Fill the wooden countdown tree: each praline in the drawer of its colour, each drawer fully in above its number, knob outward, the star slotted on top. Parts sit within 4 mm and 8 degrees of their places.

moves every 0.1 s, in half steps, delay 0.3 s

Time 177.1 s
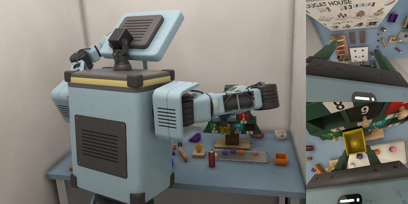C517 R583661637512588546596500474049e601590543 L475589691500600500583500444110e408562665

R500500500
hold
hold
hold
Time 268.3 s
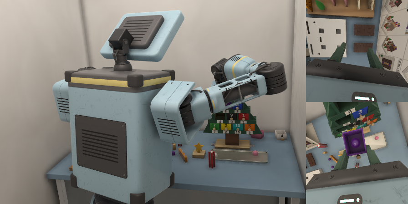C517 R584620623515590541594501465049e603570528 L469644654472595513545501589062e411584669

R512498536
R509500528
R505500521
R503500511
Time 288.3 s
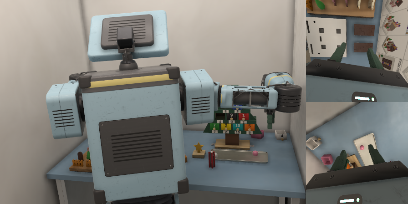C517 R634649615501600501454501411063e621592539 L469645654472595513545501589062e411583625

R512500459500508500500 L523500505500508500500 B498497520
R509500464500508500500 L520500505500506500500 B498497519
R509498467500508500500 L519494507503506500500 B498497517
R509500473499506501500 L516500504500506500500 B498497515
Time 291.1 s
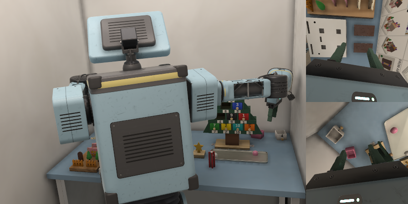C517 R648657656488599508441499420063e623590582 L468644654472595513545501590062e413583617

R466550551513502515500
R464550541512500514500
R470544532510500510500
R477534525509502508500
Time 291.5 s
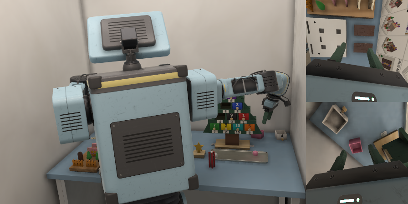C517 R643666670477596516439499420063e619591597 L468644654472595513545501590062e413583617

R485524519506502508500
R492512512
hold
hold
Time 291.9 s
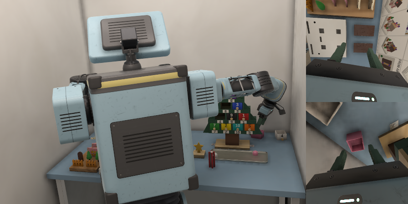C517 R638674675470593522439499421063e616594603 L468644654472595513545501590062e413583617

hold
R497510500
R494522503
R496528504
R497528503
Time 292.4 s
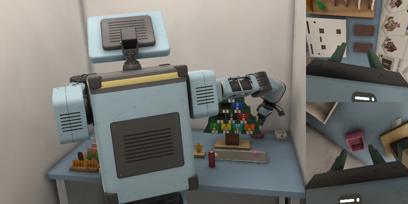C517 R638675676470593523439500421063e615594604 L468644654472595513545501590062e413583617

R497526503501500499500
R499526501
R497522503
R497518503
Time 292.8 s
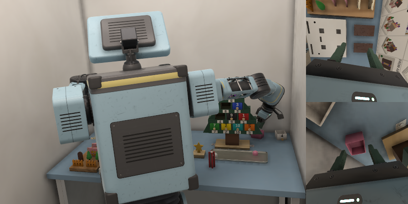C517 R637681677470593522439499421063e613597607 L468644654472595513545501590062e413583617

R499510501
R500504500
hold
hold
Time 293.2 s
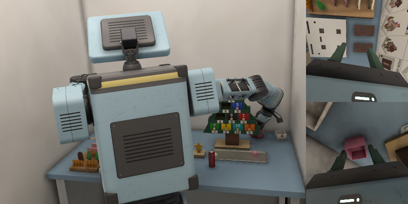C517 R636685677470593523439500421063e612600608 L468644654472595513545501590062e413583617

R500500500500500500495
hold
R500500500500500500495
R500500500500500500495
R500500500500500500495
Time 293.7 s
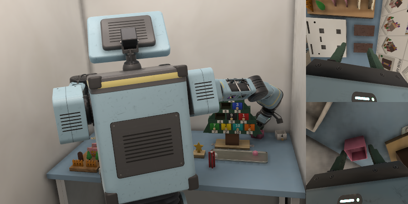C517 R636685677470593523439500421058e612600608 L468644654472595513545501590062e413583617

R500500500500500500495
R500500500500500500495
hold
hold
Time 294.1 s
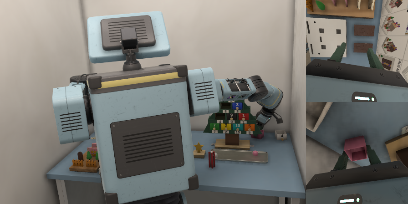C517 R636685677470593523439500421050e612600608 L468644654472595513545501590062e413583617

R500500500500500500495
hold
R500500500500500500504
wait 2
R503484500
R506466500
R508448497
R510440493
R519436482496498496500
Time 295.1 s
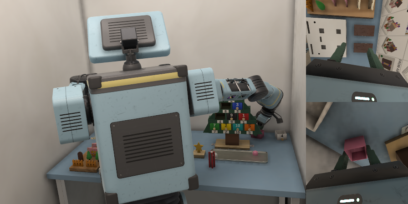C517 R637683677471593523439500421049e613598607 L468644654472595513545501590062e413583617

R526438472491496489500
R533440462488496483500
R535442454487496482500
R535448445487494482500
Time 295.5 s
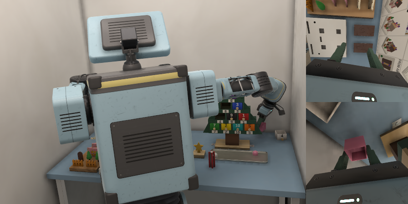C517 R640670674473594521440500420049e617592600 L468644654472595513545501590062e413583617

R528454441487492482500
R513462427488486483500e520512426 Le501500501
R500470415490482488500
R495476410491480489500
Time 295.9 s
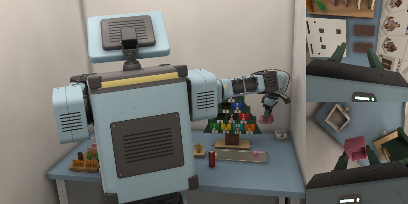C517 R647658664485598511443501418049e622589588 L468644654472595513545501590062e413583617

R495476410493480487500
R490478411494478489500e503518412
R483482416496476493500
R475496430499470501500
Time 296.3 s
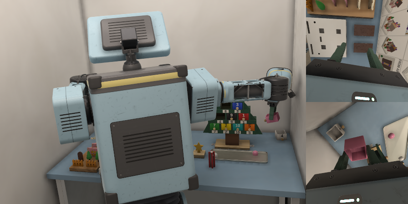C517 R647651646495600504454501411049e625593569 L468644654472595513545501590062e413583617

R472510446499466507500
R469518457500464508500e493512458
R468520458502464510500
R468518458500464511500
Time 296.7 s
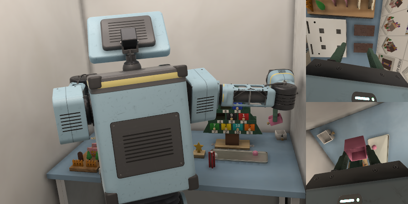C517 R643649630498600501473501404049e624596553 L468644654472595513544501590062e413583617

R469516457499466510500
R468516458499466510500e492510468
R469518460499464510500
R468518458499464510500
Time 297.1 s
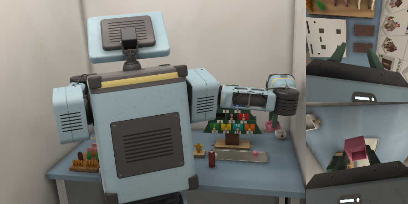C517 R636653621491600500499500400049e622598545 L468644654472595513545501590062e413583617

R466518457496466510500
R468518458496466510500e491504478
R470520458496464510500
R475526457496464510500
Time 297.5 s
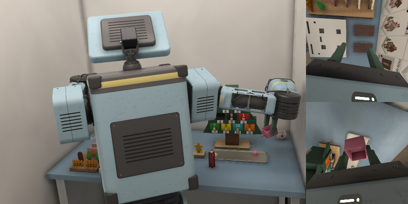C517 R629657612484599496525500403049e620599538 L468644654472595513545501590062e413583617

R480528457495466509500
R480530457495466509500e494502486
R480528457493466507500
R479528458493466507500
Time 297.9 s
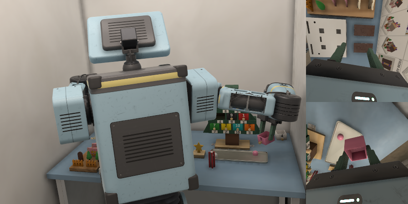C517 R623662603479597488550500413049e618599534 L468644654472595513545501590062e413583617

R480528460493466507500e497498492
R483526462493470507500
R485526466493474504500
R486530471494476503500
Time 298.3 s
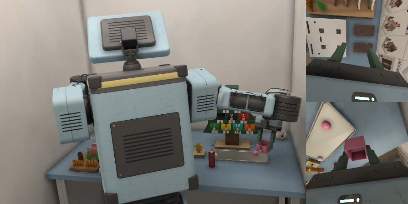C517 R619668594478595478570500429049e617599531 L468644654472595513545501590062e413583617

R489532476497480503500e499504499
R497534486499488501500
R501536493
R501534499
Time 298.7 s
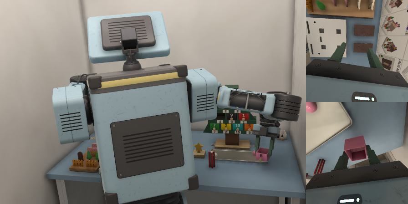C517 R615674586480593470583500444049e617598530 L468644654472595513545501590062e413583617

R499528501e502512510
R497514503500500500500
R499504501
hold
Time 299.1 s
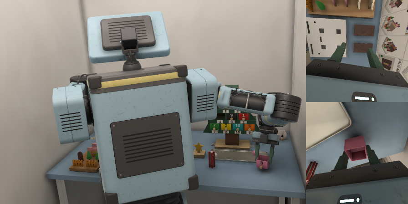C517 R615682585480593468585500447049e618600532 L468644654472595513545501590062e413583617

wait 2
R500502500
R497506500
R497508500
R497506500
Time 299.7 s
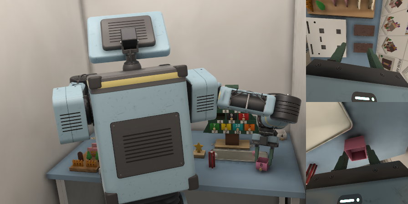C517 R615683585480593469585500447049e618600533 L468644654472595513545501590062e413583617

hold
R500502500
hold
hold
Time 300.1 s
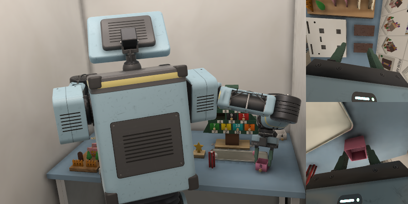C517 R614685585480593468585500447049e618601533 L468644654472595513545501590062e413583617

hold
hold
R500502500
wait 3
R500500500500500500514
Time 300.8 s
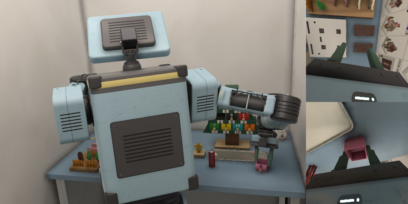C517 R614685585480593469585500447049e618601533 L468644654472595513545501590062e413583617

R500500500500500500511
hold
hold
hold
hold
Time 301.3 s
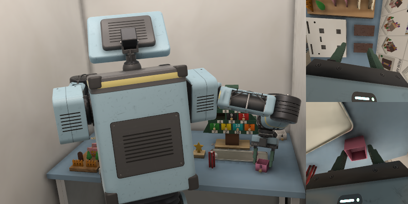C517 R614685585480593469585500447060e618601533 L468644654472595513545501590062e413583617

R500484500
R500468500e497494492
R500450500
R503440503500502500500e497486486
R510442512503510497500
R520454522508520494500
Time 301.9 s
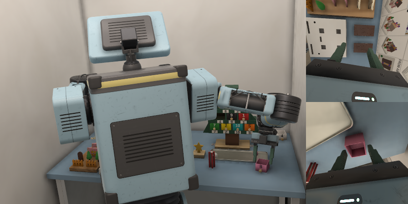C517 R614679585480593469585500447060e617599531 L468644654472595513545501590062e413583617

R528468529510526493500
R531478532511528491500e496510496
R529482533511528488500
R529480533511530488495
